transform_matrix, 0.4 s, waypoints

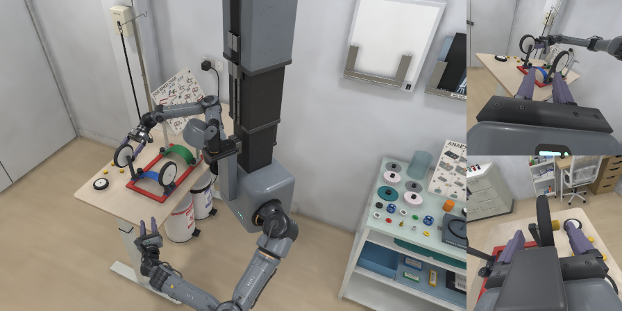R 333 -652 1065, 81 47 -36, 50 -87 0, 87. L 408 -167 1057, -30 -95 11, -93 32 20, 36. Base. Camera 565 804 2228, -39 -65 -66, -86 52 -1
right matrix: 0.314 0.501 0.807 0.333 0.180 -0.865 0.468 -0.652 0.932 -0.002 -0.361 1.065; gripper: 0.087
left matrix: 0.226 -0.926 -0.302 0.408 0.036 0.317 -0.948 -0.167 0.973 0.203 0.105 1.057; gripper: 0.036
base: 0.000 0.000 0.000

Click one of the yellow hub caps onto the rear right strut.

right matrix: 0.317 0.499 0.806 0.352 0.184 -0.867 0.464 -0.640 0.930 0.001 -0.366 1.056; gripper: 0.053
left matrix: 0.225 -0.926 -0.302 0.407 0.037 0.318 -0.948 -0.167 0.974 0.202 0.106 1.057
